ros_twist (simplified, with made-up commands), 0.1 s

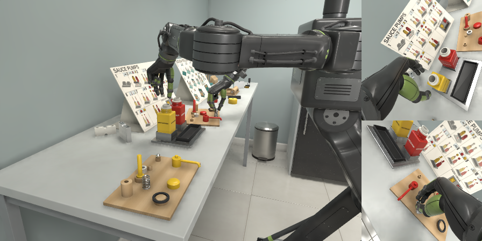R 399 -255 64, 0 0 -100, 91 42 0, 5, tips 15 35 124, 24 56 126, 7 54 125, -10 42 56, -22 42 51. L 543 66 191, -2 -1 -100, -76 65 1, 53, tips 15 -13 124, 23 -81 125, 6 -81 125, -10 -40 66, -21 -39 60. Base. Camera 232 896 372, 27 -91 -31, -96 -29 0

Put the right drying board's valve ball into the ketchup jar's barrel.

right_twist: {linear: {x: 0.034, y: 0.046, z: 0.133}, angular: {x: -0.03, y: -0.02, z: 0.04}}
right_gripper: {position: 0.000}
right_thumb: {thumb_x: 0.000, thumb_y: 0.000, thumb_z: 0.000}
right_index: {index_x: 0.000, index_y: 0.000, index_z: 0.000}
right_middle: {middle_x: 0.000, middle_y: 0.000, middle_z: 0.000}
right_ring: {ring_x: 0.000, ring_y: 0.000, ring_z: 0.000}
right_little: {little_x: 0.000, little_y: 0.000, little_z: 0.000}
left_twist: {linear: {x: -0.043, y: 0.151, z: -0.034}, angular: {x: 0.02, y: -0.05, z: 0.00}}
left_gripper: {position: 0.047}
left_thumb: {thumb_x: 0.000, thumb_y: -0.014, thumb_z: 0.000}
left_index: {index_x: 0.000, index_y: 0.026, index_z: 0.005}
left_middle: {middle_x: 0.000, middle_y: 0.016, middle_z: 0.000}
left_ring: {ring_x: 0.000, ring_y: 0.000, ring_z: 0.000}
left_little: {little_x: 0.000, little_y: 0.000, little_z: 0.000}
cmd_vel: {linear: {x: 0.000, y: 0.000}, angular: {z: 0.00}}
